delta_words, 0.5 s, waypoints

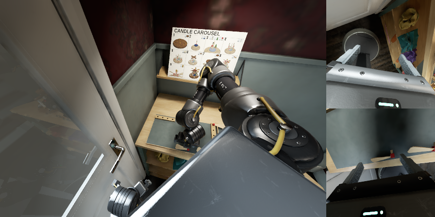R 130 657 333, -4 96 26, 97 11 -22, 103. L -109 689 90, 9 97 24, 72 -23 66, 110. Base. Head -38 47. Camera 748, 0 73 69, 100 0 0

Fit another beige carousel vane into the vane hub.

R left 7 down 19 near 2 cw 1 L right 2 up 1 tipaway 1 B500500500
